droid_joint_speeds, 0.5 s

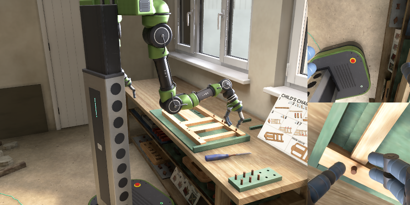R joints 17 5 100 -32 -81 -126, 498 -405 82, 1 1 -100, -31 95 0, 29, tips 0 -26 147, 12 20 147, -12 20 147. L joints 58 -20 130 39 -97 111, 277 400 115, -1 1 -100, 94 -35 -1, 111, tips 0 65 146, 12 -63 147, -12 -63 147. Torso joints 601. Base. Camera -853 -1361 774, 59 74 -32, 78 -63 -3

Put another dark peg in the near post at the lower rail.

[0.46, -0.18, 0.25, 0.03, -0.07, 0.01, 0.81, 0.000, 0.004, -0.001, 0.000, 0.000, 0.000, 0.000, 0.000, 0.000, -0.01, 0.00, 0.00, 0.00, 0.00, 0.00, 0.12, 0.000, 0.000, 0.000, 0.000, 0.000, 0.000, 0.000, 0.000, 0.000, 0.000, 0.000, 0.000, 0.000]
